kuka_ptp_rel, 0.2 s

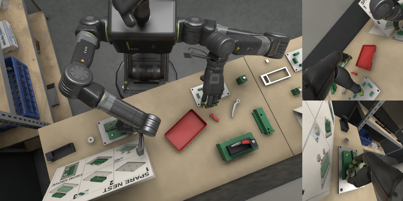R joints 128 2 -121 82 116 -104 165, 484 -67 53, 0 0 -100, -16 -99 0, 24, tips 15 25 125, 24 64 126, 7 65 126, -10 40 66, -21 39 59. L joints 129 72 -69 137 98 -102 67, 340 254 204, 0 0 -100, -100 -2 0, 96, tips 15 12 123, 21 -106 124, 4 -106 125, -13 -107 122, -28 -104 102. Torso joints 180. Base. Camera 574 45 1009, -23 0 -97, -1 100 0

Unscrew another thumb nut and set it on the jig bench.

R: GRIP(7.5)
R: SET_thumb({thumb_x 0.9, thumb_y 11.0, thumb_z -3.6})
R: SET_index({index_x -1.0, index_y -6.2, index_z -2.5})
R: SET_middle({middle_x -0.9, middle_y -3.3, middle_z -2.5})
R: SET_ring({ring_x 0.0, ring_y 0.0, ring_z -2.4})
R: SET_little({little_x 0.0, little_y 0.0, little_z -3.2})
